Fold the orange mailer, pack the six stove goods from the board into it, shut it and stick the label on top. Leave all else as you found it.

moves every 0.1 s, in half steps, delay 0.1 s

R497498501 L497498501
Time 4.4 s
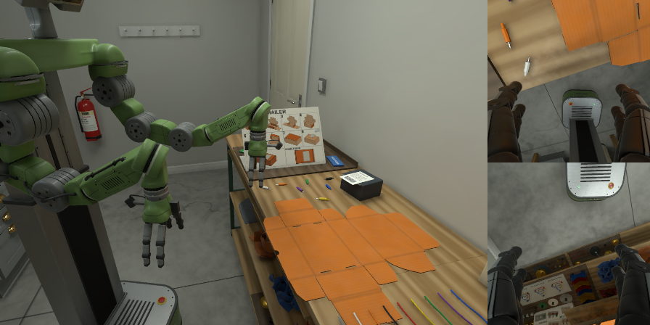C524 R447626392500600500513500599126t518426647i518574647m482574647r482426647e376590405 L514619478500600500487500401126t518574647i518426647m482426647r482574647e444584492

R497494501 L497494501
R497484501e503486499 L497484501e503486499
R497470501e503472499 L497470501e503472499
R498456499e503460499 L497454501e503458499
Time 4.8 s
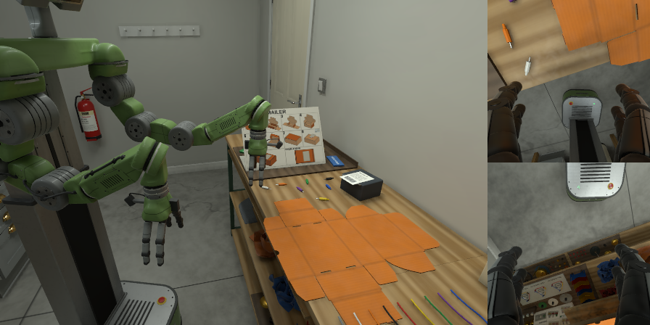C524 R447622392500600500513500599126t518426647i518574647m482574647r482426647e376587405 L514616478500600500487500401126t518574647i518426647m482426647r482574647e444581492

R497446501e503454499 L497444501e503448499
R497446501e503452499 L497446501e503448499
R499450502e503454499 L496450502e500452500
R499456502e504456500 L496454502e500456500
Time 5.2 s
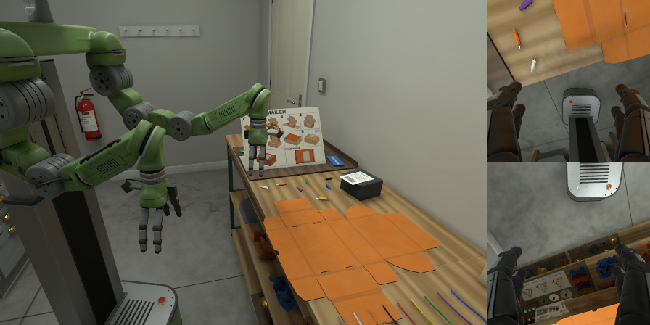C524 R447612392500600500513500599126t518426647i518574647m482574647r482426647e376577405 L514605478500600500487500401126t518574647i518426647m482426647r482574647e444570492

R497454501e503456499 L497452501e502454501
R497452501e503456499 L497452501e503454499
R497452501e503454499 L497452501e503454499
R497452501e503456499 L497452501e503454499
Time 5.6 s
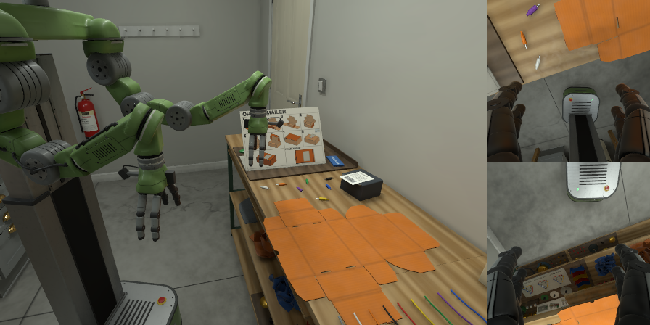C524 R447602392500600500513500599126t518426647i518574647m482574647r482426647e376567406 L514596478500600500487500401126t518574647i518426647m482426647r482574647e444561492

R497452501e503456499 L497452501e503452499
R497456501e503456499 L497456501e500456500
R497468501e503466499 L497466501e500464500
R498482499e503480499 L497480501e500480500
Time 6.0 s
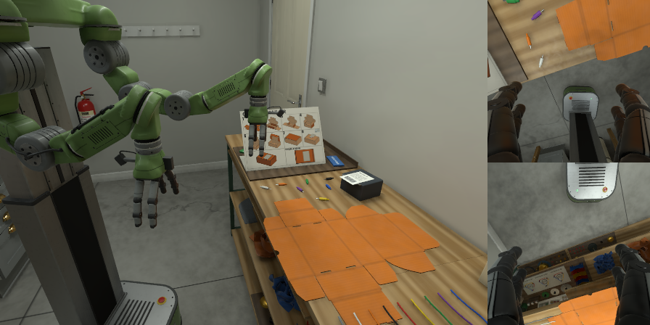C524 R446594392500600500513500599126t518426647i518574647m482574647r482426647e376558406 L514587478500600500487500401126t518574647i518426647m482426647r482574647e444552492

hold
hold
L497498501
hold
hold
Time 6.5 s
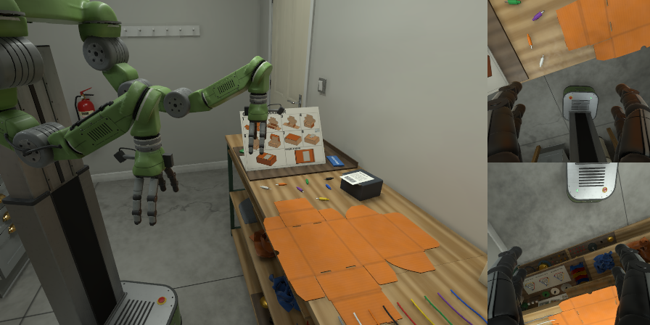C524 R447593392500600500513500599126t518426647i518574647m482574647r482426647e376558405 L514586478500600500487500401126t518574647i518426647m482426647r482574647e444551492

L496498502
L496500507503498499500
L497506515510498499500
L498512525517496496500
L498516537524494496500
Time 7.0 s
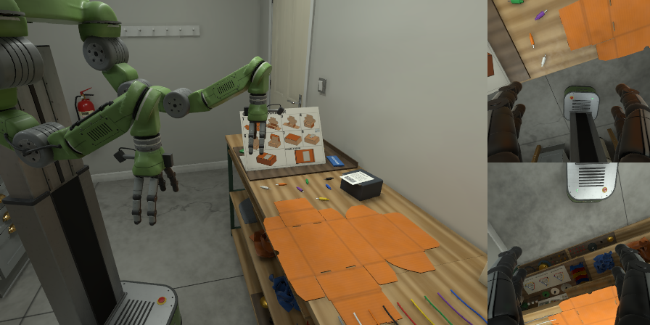C524 R447593392500600500513500599126t518426647i518574647m482574647r482426647e376558405 L514587481500600504488504401126t518574647i518426647m482426647r482574647e443552492

L499518547531492496500
L498516556537490495500
L497514564543490492500
L497506574550490489500e482516491
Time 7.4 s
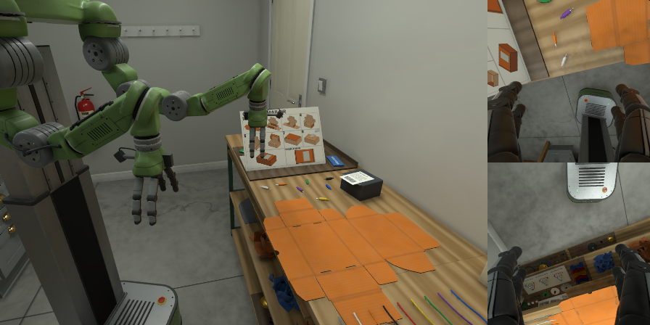C524 R447593392500600500513500599126t518426647i518574647m482574647r482426647e376558405 L514591491503596527495527404126t518574647i518426647m482426647r482574647e441555491

L497498579558492487500e479516489
L499484580565494484500e478520486
L501470577570498480500e476526485
L502452570576502478500e472526489
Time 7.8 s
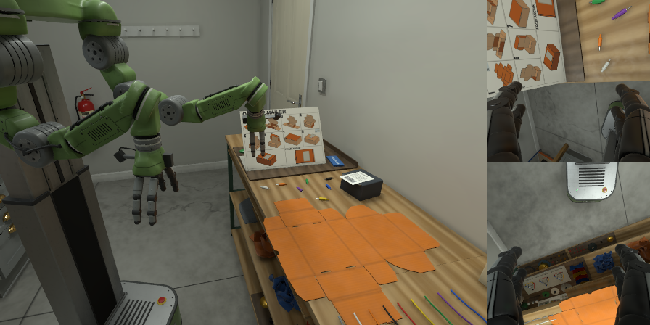C524 R447593392500600500513500599126t518426647i518574647m482574647r482426647e376557405 L515590509510577563504563423126t518574647i518426647m482426647r482574647e436559489

L505434555581506474500
L509416534585514471500
L515400507589522472500
L518392471594530472500
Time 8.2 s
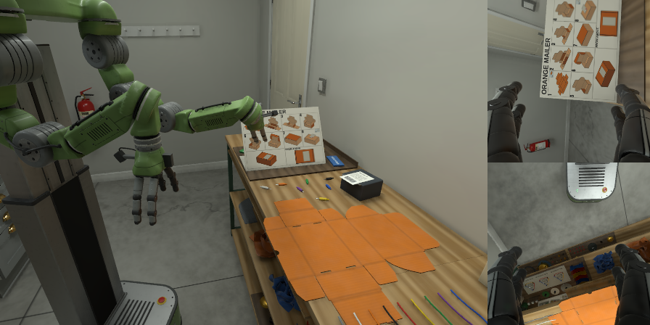C524 R447593392500600500513500599126t518426647i518574647m482574647r482426647e376557405 L518574520525528593516593468126t518574647i518426647m482426647r482574647e429566487

L521392430596540473500
L520400387594552475500
L520420351592560483500
L519450329586564491500
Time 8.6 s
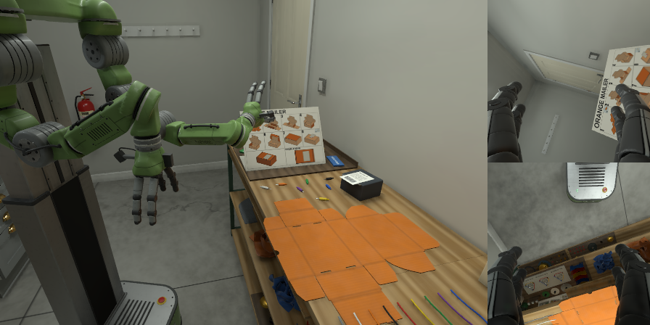C524 R447593392500600500513500599126t518426647i518574647m482574647r482426647e376557405 L523550502551462577533592523126t518574647i518426647m482426647r482574647e420573486

L519484329579564503500
L519516344568560513500
L518542362560556522500
L515566377553552529500
